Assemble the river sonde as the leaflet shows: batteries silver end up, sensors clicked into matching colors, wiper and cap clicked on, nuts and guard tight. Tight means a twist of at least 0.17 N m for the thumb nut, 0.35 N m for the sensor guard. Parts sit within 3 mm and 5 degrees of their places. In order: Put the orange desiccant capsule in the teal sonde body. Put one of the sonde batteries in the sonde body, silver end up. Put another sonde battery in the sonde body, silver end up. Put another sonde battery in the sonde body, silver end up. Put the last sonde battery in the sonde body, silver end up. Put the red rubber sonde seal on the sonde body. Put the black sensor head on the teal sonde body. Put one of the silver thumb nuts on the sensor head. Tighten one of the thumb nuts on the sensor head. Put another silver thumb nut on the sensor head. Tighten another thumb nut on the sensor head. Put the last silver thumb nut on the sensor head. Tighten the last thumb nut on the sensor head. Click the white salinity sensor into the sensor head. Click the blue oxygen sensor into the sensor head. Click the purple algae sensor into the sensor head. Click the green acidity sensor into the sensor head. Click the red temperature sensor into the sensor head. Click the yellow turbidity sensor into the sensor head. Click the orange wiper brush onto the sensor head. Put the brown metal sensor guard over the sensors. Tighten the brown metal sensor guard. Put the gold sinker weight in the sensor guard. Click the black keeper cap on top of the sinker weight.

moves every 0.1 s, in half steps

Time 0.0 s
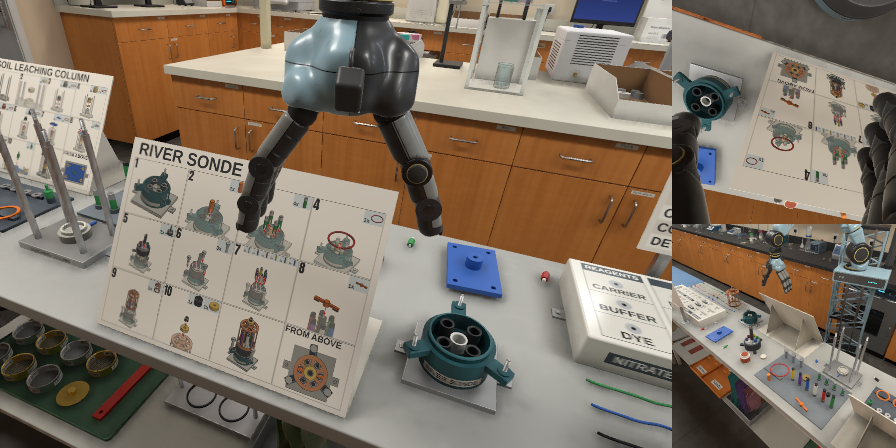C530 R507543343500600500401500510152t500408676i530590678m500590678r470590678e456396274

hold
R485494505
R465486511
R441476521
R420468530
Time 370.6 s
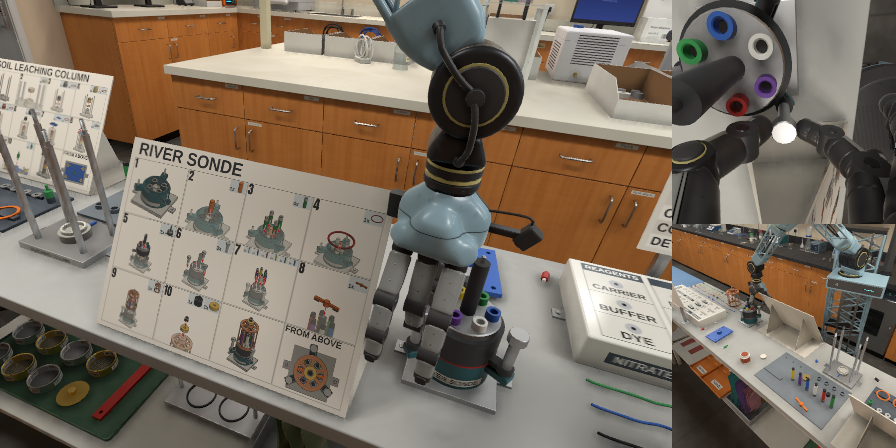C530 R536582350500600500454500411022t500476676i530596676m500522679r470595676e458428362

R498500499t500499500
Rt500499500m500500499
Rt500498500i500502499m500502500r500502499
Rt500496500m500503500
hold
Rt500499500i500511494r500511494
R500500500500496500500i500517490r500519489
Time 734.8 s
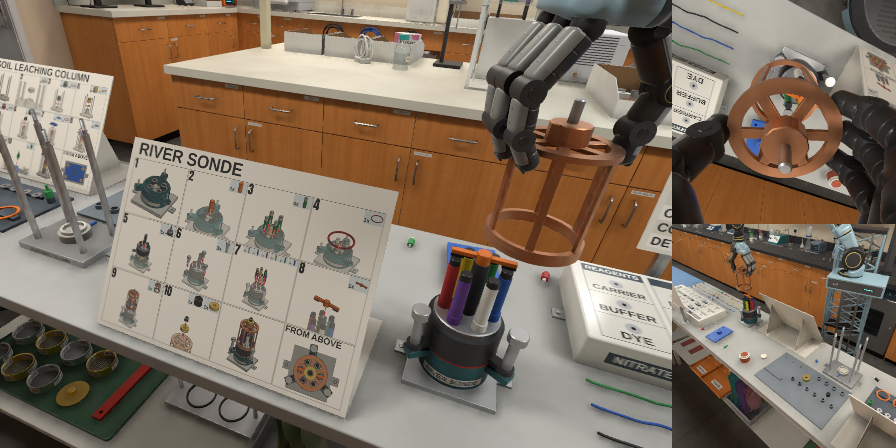C530 R560524350501600500400501498096t500440676i530550678m500560678r470551678e476403292

R447506534500490500500
R459514526499492502500
R477522514
R491524505
R500520500502500501500
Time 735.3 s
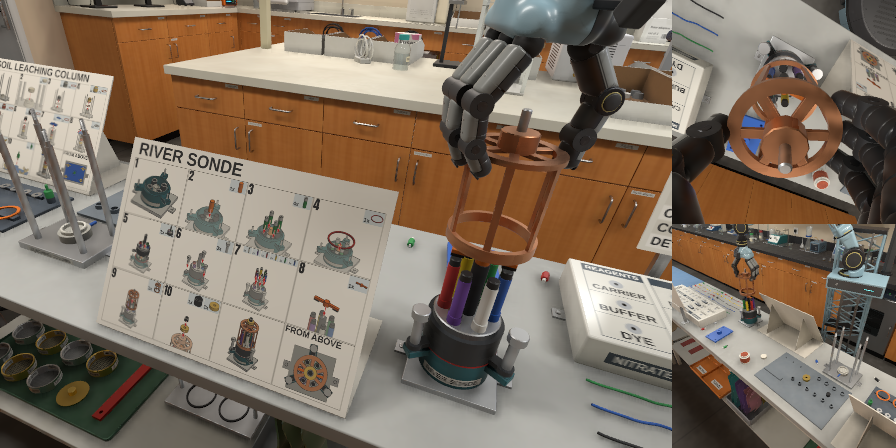C530 R553529355500600500400500493096t500440676i530550678m500560678r470551678e473402295

R500512500
R498504499
R498500499
hold
hold
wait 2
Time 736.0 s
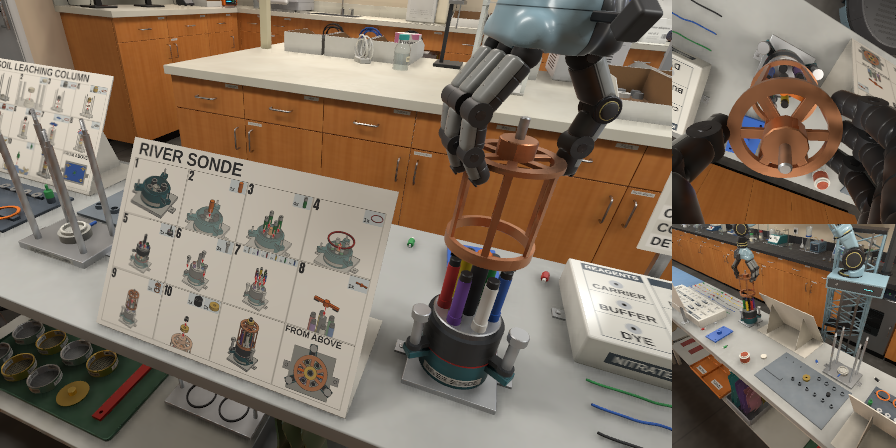C530 R553531355500600500400500493096t500440676i530550678m500560678r470551678e474403294

R500502500
R500508500
R500510500
R500508500
R499508497
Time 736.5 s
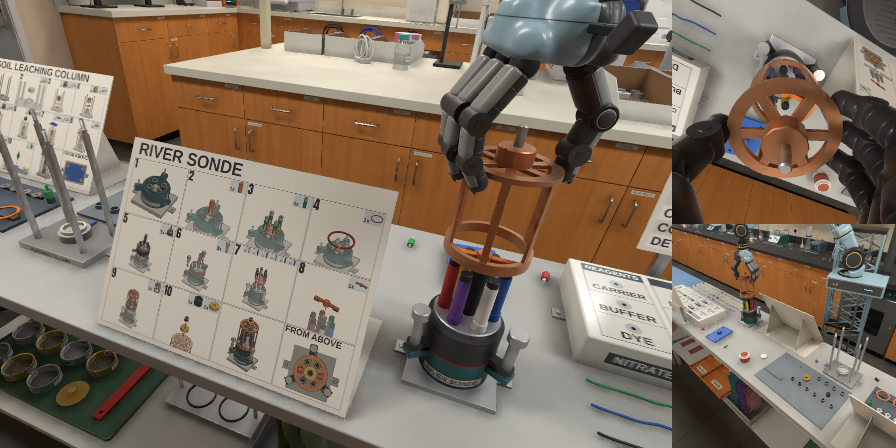C530 R553533355500600500400500493096t500440676i530550678m500560678r470551678e475403295

R499510497
R498510499
R499510502
R500510500
R500508500
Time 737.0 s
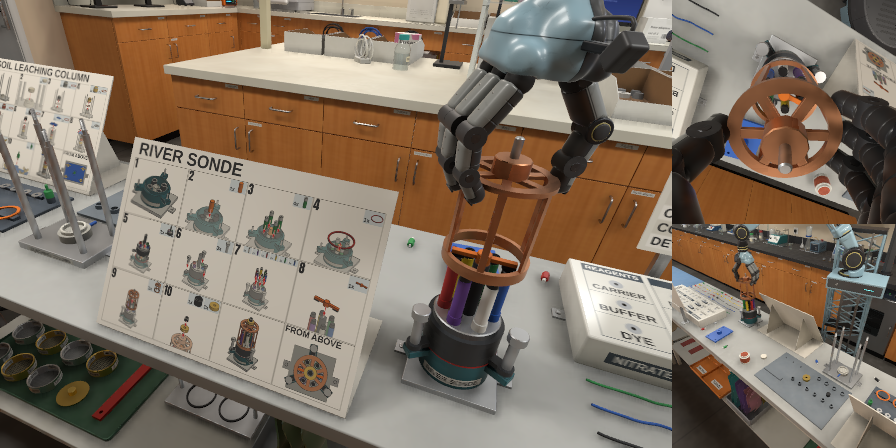C530 R553536355500600500400500493096t500440676i530550678m500560678r470551678e476404295

R500508500
R498510499
R498510499
R500510500
R500510500
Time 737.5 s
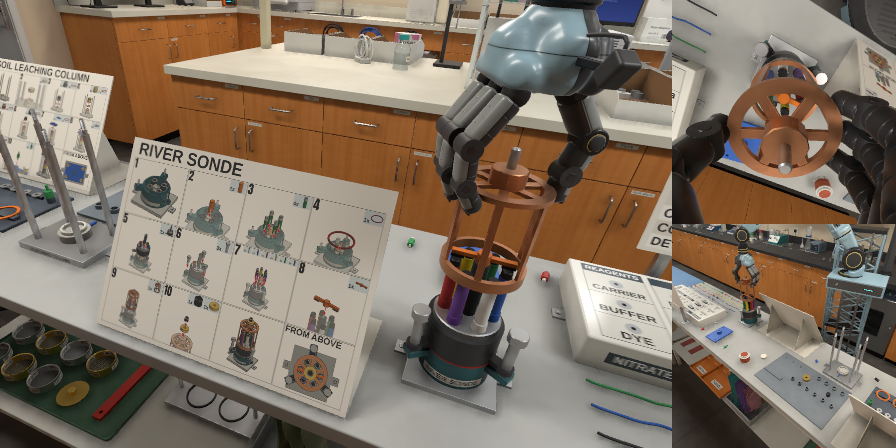C530 R553539355500600500400500493096t500440676i530550678m500560678r470551678e478405295

R500510500
R500508500
R500508500
R500508500
R498510499
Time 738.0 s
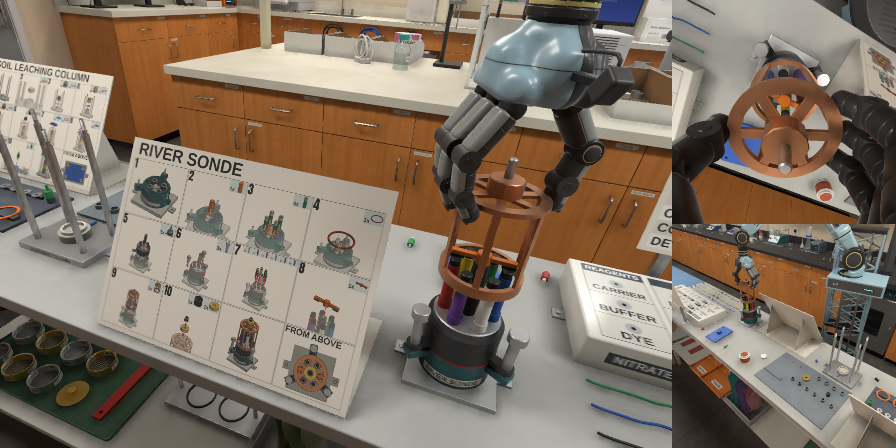C530 R553542355500600500400500493096t500440676i530550678m500560678r470551678e479407296

R498510499
R498510499
R500510500
R500510500
R500510500
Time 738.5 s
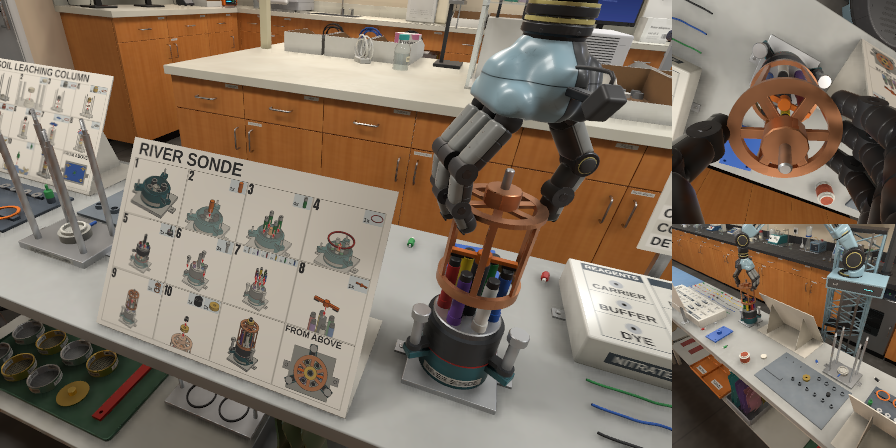C530 R553546355500600500400500493096t500440676i530550678m500560678r470551678e480408297

R498510499
R498510499
R500508500
R500508500
R500510500
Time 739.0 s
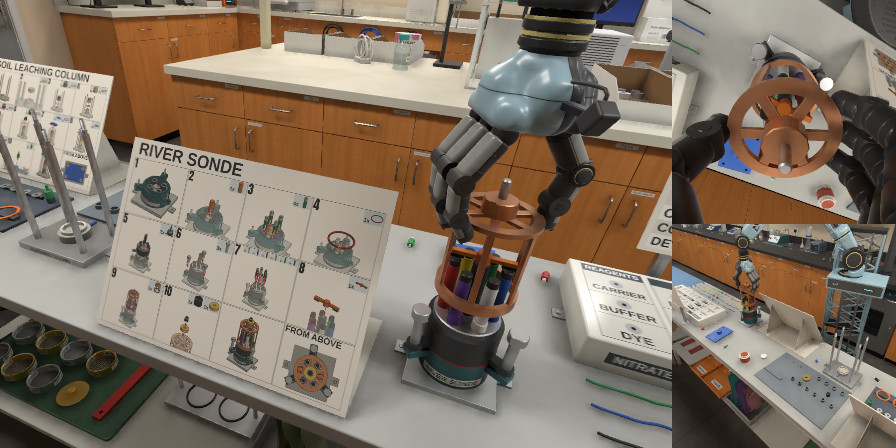C530 R553549355500600500400500493096t500440676i530550678m500560678r470551678e482409297

R498510499
R498510499
R498510499
R499510502
R499510502
